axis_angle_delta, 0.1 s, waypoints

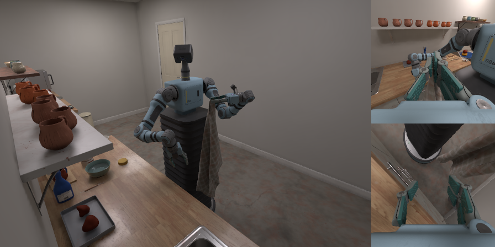R 303 -324 995, -8 36 -93, 56 79 26, 69. L 343 -66 1334, -49 -87 -3, -87 49 0, 2. Camera 1102 -954 1678, -70 60 -39, 67 74 -4

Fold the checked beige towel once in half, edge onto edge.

right position: 1.3 0.9 -0.1; rotation: 0.36 0.55 -0.75 13.3; gripper: 6.9
left position: -0.6 -0.6 5.4; rotation: -0.31 -0.13 0.94 1.1; gripper: 0.0
